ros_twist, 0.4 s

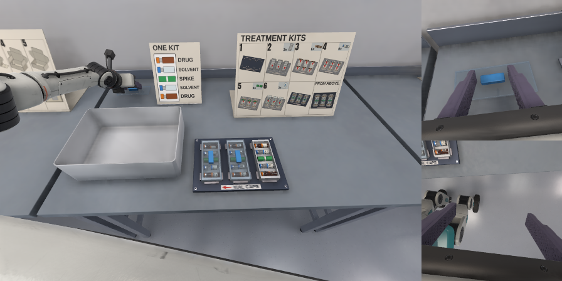R 290 -329 322, 0 0 -100, 0 -100 0, 128. L 754 501 26, 72 18 -67, 24 -97 0, 58. Base. Head 10 52. Camera 144 13 487, 60 11 -79, 17 -98 0

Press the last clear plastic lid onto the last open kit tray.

right_twist: {linear: {x: 0.000, y: 0.000, z: 0.000}, angular: {x: 0.00, y: 0.00, z: 0.00}}
right_gripper: {position: 0.128}
left_twist: {linear: {x: 0.000, y: 0.000, z: 0.000}, angular: {x: 0.00, y: 0.00, z: 0.00}}
left_gripper: {position: 0.032}
cmd_vel: {linear: {x: 0.000, y: 0.000}, angular: {z: 0.000}}
head: {pan: 0.00, tilt: 0.00}
